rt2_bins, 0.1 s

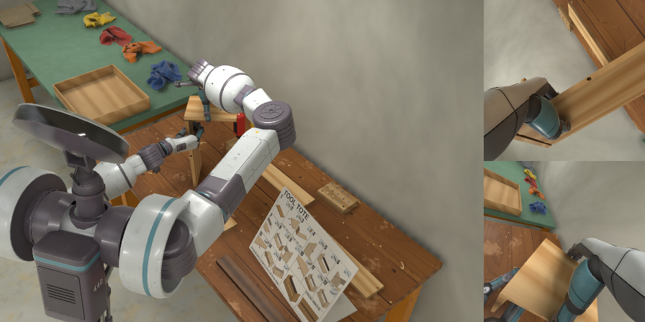R 885 4 379, 2 -12 -99, 98 21 0, 119, tips 22 -26 145, 31 139 148, 7 139 149. L 857 88 275, 98 20 -2, -20 98 -2, 8, tips 21 -44 153, 29 -72 155, 5 -72 153. Base. Camera -616 -596 1500, 72 23 -66, 29 -96 -1

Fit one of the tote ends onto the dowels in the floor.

0 128 128 127 128 128 128 0 128 128 128 128 128 128 128 128 128 128 128 128 128 128 128 255 128 128 128 128 128 128 128 128 128 128 128 128
